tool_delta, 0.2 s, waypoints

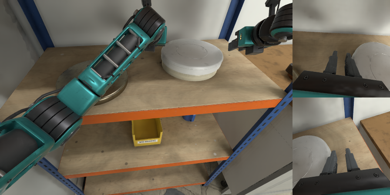R 325 248 510, 3 64 76, 100 -1 -3, 27. L 19 245 538, 6 58 82, 100 1 -8, 24. Camera 332, 0 70 71, 100 0 0

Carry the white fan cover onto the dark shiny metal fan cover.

R503501508497500502500 L495500503500491498500
